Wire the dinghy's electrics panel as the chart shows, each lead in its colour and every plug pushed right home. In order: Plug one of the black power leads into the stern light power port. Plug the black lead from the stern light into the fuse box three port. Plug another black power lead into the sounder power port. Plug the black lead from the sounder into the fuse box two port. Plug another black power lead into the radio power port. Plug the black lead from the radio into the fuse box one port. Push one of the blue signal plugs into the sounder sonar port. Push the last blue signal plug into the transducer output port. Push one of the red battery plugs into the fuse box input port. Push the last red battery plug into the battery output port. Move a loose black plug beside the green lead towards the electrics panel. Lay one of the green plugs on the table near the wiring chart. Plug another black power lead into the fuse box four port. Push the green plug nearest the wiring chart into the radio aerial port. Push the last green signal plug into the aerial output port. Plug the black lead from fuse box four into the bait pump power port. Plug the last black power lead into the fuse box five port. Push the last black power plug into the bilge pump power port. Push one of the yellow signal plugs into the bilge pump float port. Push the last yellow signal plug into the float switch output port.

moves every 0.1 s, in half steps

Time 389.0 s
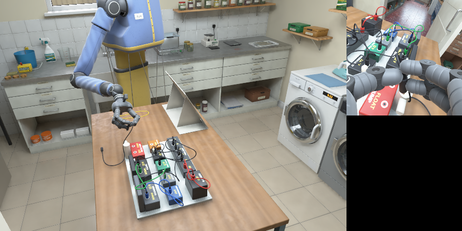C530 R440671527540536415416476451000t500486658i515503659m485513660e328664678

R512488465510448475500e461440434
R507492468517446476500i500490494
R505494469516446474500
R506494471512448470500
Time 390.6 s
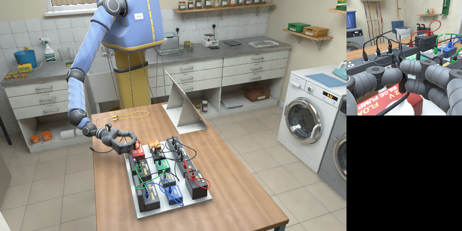C530 R446690513593515467465511407000t500486659i515503661m485512661e337647647

hold
R500496504
hold
R500496504
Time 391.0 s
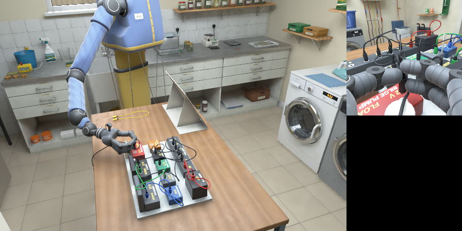C530 R446690513593515467465511407000t500486659i515503661m485512661e337647647

hold
R500496504
hold
hold
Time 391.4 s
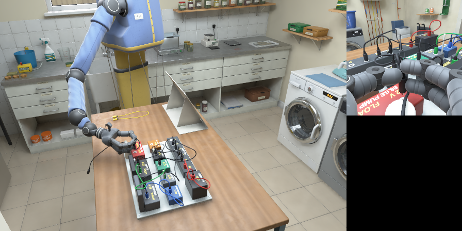C530 R446690513593515467465511407000t500486659i515503661m485512661e337647647

hold
hold
hold
hold
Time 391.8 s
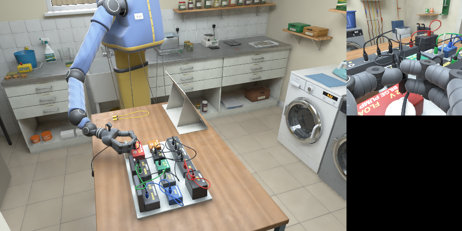C530 R446690513593515467465511407000t500486659i515503661m485512661e337647647

hold
hold
hold
hold
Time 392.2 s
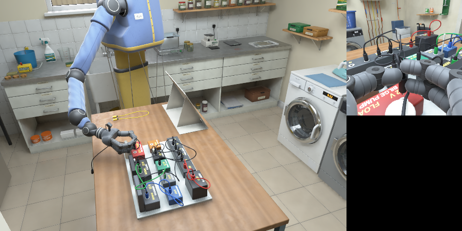C530 R446690513593515467465511407000t500486659i515503661m485512661e337647647

hold
hold
hold
hold
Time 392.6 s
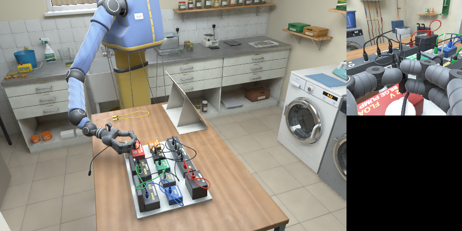C530 R446690513593515467465511407000t500486659i515503661m485512661e337647647

hold
hold
hold
hold
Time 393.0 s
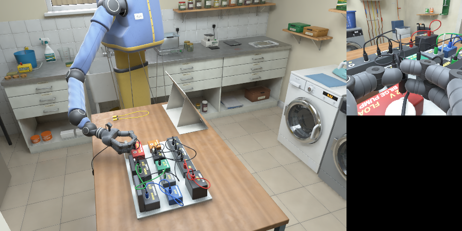C530 R446690513593515467465511407000t500486659i515503661m485512661e337647647

hold
hold
hold
hold
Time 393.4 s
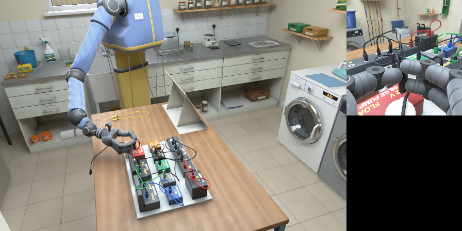C530 R446690513593515467465511407000t500486659i515503661m485512661e337647647

hold
hold
hold
hold
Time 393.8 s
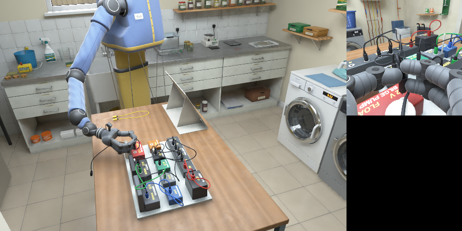C530 R446690513593515467465511407000t500486659i515504661m485512661e337647647

hold
hold
hold
hold
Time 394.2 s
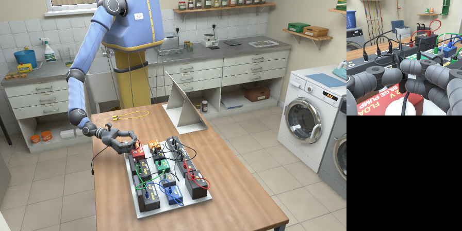C530 R446690513593515467465511407000t500486659i515504661m485512661e337647647

hold
hold
hold
hold
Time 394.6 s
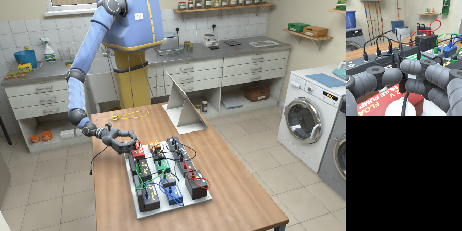C530 R446690513593515467465511407000t500486659i515504661m485512661e337647647

hold
hold
hold
hold
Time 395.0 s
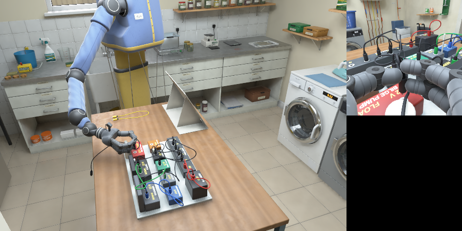C530 R446690513593515467465511407000t500486659i515504661m485512661e337647647

hold
hold
hold
hold
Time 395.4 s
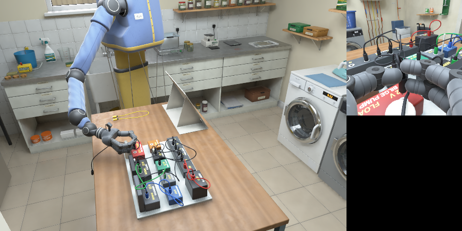C530 R446690513593515467465511407000t500486659i515504661m485512661e337647647

hold
hold
hold
hold
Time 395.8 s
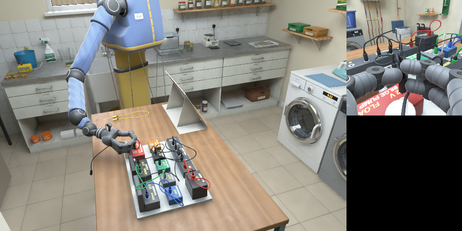C530 R446690513593515467465511407000t500486659i515504661m485512661e337647647

hold
hold
hold
hold
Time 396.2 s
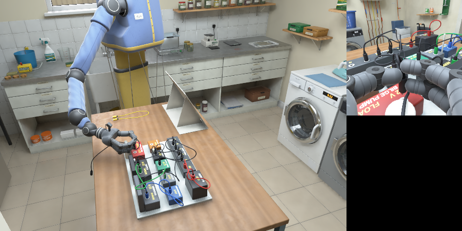C530 R446690513593515467465511407000t500486659i515504661m485512661e337647647

hold
hold
hold
hold
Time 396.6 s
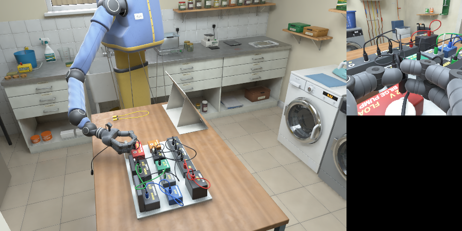C530 R446690513593515467465511407000t500486659i515504661m485512661e337647647

hold
hold
hold
hold
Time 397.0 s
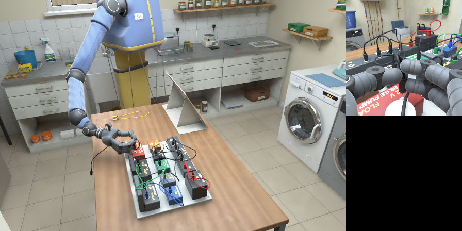C530 R446690513593515467465511407000t500486659i515504661m485512661e337647647

hold
hold
hold
hold
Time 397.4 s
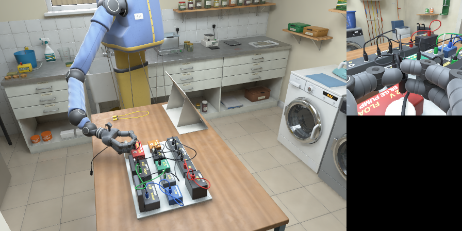C530 R446690513593515467465511407000t500486659i515504661m485512661e337647647

hold
R500478504
R500462504
R500450504
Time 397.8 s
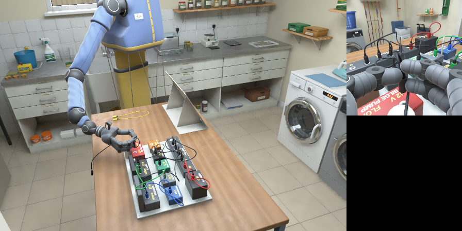C530 R446686513593516467465511407000t500486659i515504661m485512661e336647648

R503444505e485486496
R506440513499506503500
R513438522498512505500
R524436540498522505500t500508495i500493495m500492496
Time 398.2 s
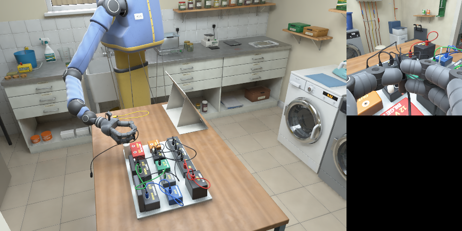C530 R447674515591518462460509409000t500486659i515504661m485512661e330648652

R531434549499530507500
R538436555498532505500t500509495i500492495m500491496
R543438552497532504500i500493495m500492496
R552444548499530503500m500491496
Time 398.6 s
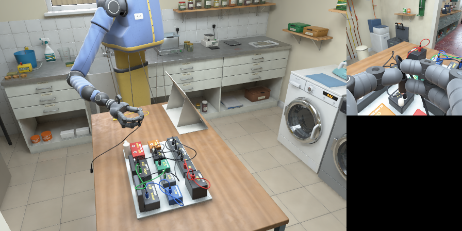C530 R455661525579522442440506420000t500486659i515504661m485512661e330659667

R561450543501526502500t500511494i500491494m500490495e542540531
R569456542502524499500t500512493m500489495e555538522
R575458539504522498500t500513492i500489493m500488494e568540516
R577456540504522498500t500512493i500490494m500489495e578540513
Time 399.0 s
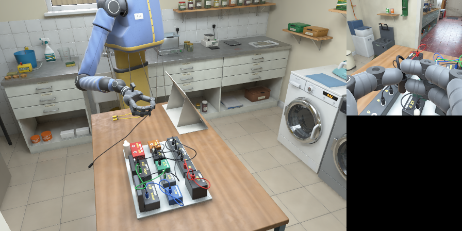C530 R469651533567524429426508433000t500486659i515504661m485512661e341667673

R576460541503522496500t500513492i500489493m500488494e584540517
R577480538498524496500t500515491i500488492m500487493e593544530
R575506535495524498500t500513492i500489493m500488494e599546543
R557546526490522498500t500515491i500488492m500487493e581542552
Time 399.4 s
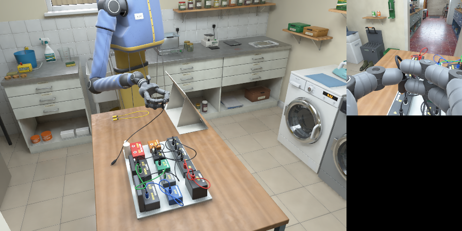C530 R485648541554523419416509446000t500486659i515503661m485512661e361676679

R536578514487520500500e560534553
R518592505487516502500e540526545
R510590502489510501500e527516536
R505588502e516512528
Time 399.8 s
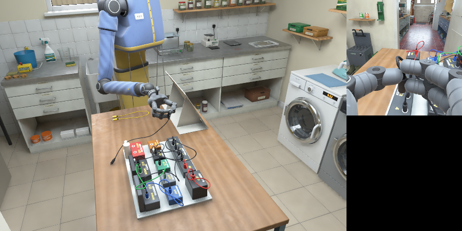C530 R490666541545517412411505455000t500486659i515503661m485512661e370682688

R504582503e511508519
R503568501498502501500t500513492i500490493m500488494e508506512
R503554501t500510494i500492495m500491495e507504505
R503548501t500507496i500494496m500493497e506502504
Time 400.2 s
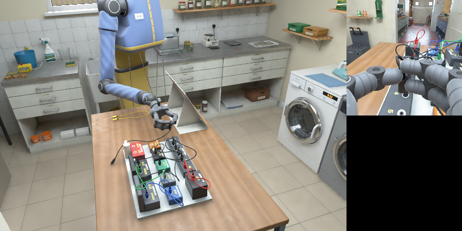C530 R491682541544515411410504456000t500486659i515503661m485512661e372684692

R503542501e506502504
R501536502e505500502
R501530502
R501516502
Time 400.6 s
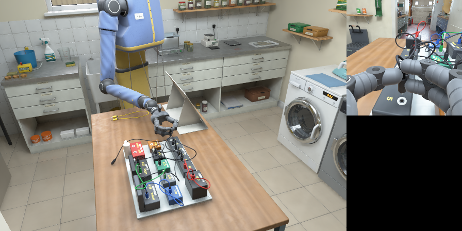C530 R491691541544515411410504456000t500486659i515504661m485512661e373684693

hold
hold
hold
hold
R500506504502500504500
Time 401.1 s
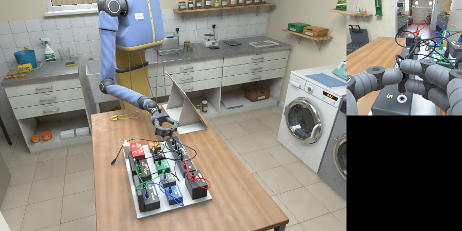C530 R491692541544515411410504456000t500486659i515504661m485512661e373684693

R502514504503500505500
R503512501502500504500
R504506498
R502506499501498502500
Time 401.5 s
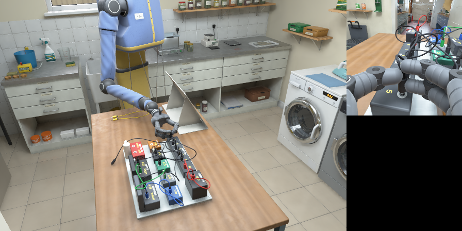C530 R492695540543518412410503456000t500486659i515504662m485512661e374684693

R499506503
R499508503
R499512503t500509495i500492495m500492496
R499514503503502501500t500510494i500491494m500490495
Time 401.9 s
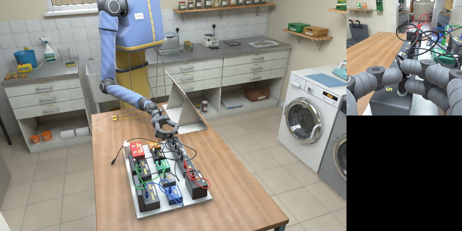C530 R492696540544518412411502455000t500486659i515504662m485512661e374684692

R499516503t500512493i500490493m500489494
R501514502501500502500t500513492i500489493m500488494
Rt500514491i500488492m500487493
Rt500515491
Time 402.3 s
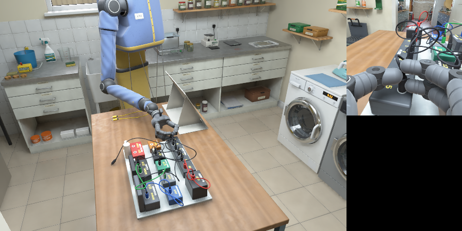C530 R492698540544519412410502456000t500486659i515503661m485512661e375684692

hold
Ri500488492
hold
hold
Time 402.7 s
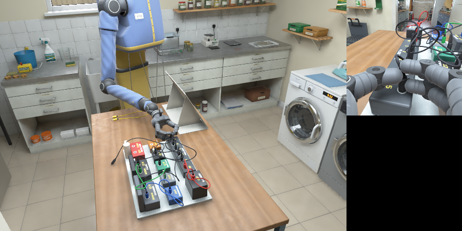C530 R492698540544520412410502456000t500486659i515503661m485512661e375684692

hold
hold
R499506503
R497502504t500512492i500492493m500489494
